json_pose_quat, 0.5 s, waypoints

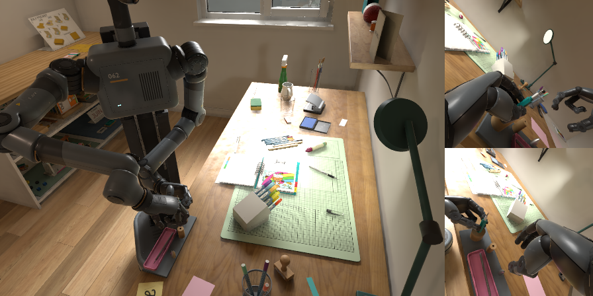R 528 9 148, 1 0 -100, 1 100 0, 40, tips 17 19 124, 26 75 124, 6 75 125, -13 40 66. L 409 53 85, 100 -10 0, -10 -100 -1, 7, tips 17 -34 123, 25 -58 124, 6 -58 124, -14 -43 56. Base. Camera 1155 15 863, -78 22 -59, 30 95 -5
{"right": {"position": [0.528, 0.009, 0.148], "rotation": [0.006, 0.007, 1.000, -0.002], "gripper": 0.040, "thumb": [0.017, 0.019, 0.124], "index": [0.026, 0.075, 0.124], "middle": [0.006, 0.075, 0.125], "ring": [-0.013, 0.040, 0.066]}, "left": {"position": [0.409, 0.053, 0.085], "rotation": [0.031, 0.708, -0.037, 0.705], "gripper": 0.007, "thumb": [0.017, -0.034, 0.123], "index": [0.025, -0.058, 0.124], "middle": [0.006, -0.058, 0.124], "ring": [-0.014, -0.043, 0.056]}, "base": [0.000, 0.000, 0.000]}

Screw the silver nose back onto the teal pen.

{"right": {"position": [0.552, -0.005, 0.079], "rotation": [0.005, -0.056, 0.998, 0.003], "middle": [0.006, 0.076, 0.125]}, "left": {"position": [0.409, 0.052, 0.085], "rotation": [0.032, 0.708, -0.036, 0.705], "gripper": 0.000, "thumb": [0.020, -0.059, 0.113], "index": [0.024, -0.049, 0.120], "middle": [0.006, -0.041, 0.114], "ring": [-0.013, -0.043, 0.056]}}
